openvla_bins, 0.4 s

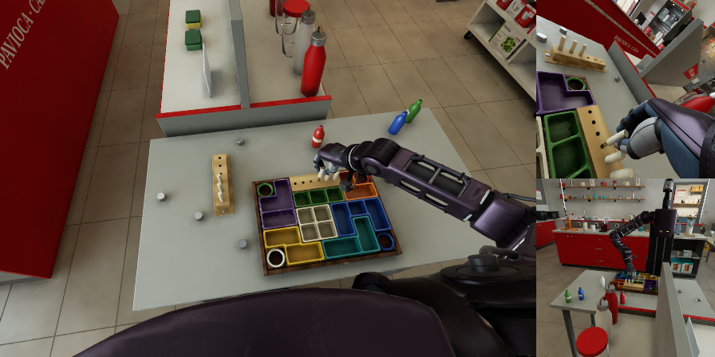R 154 -24 686, -2 45 89, -64 -70 33, 4, tips 13 31 104, 20 50 105, 5 46 105, -8 36 47, -18 35 43. Base. Camera 699, 0 -48 -88

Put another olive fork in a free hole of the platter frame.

128 130 132 128 128 128 0 128 128 128 128 128 128 128 128 128 128 128 128 128 128 128 128 128 128
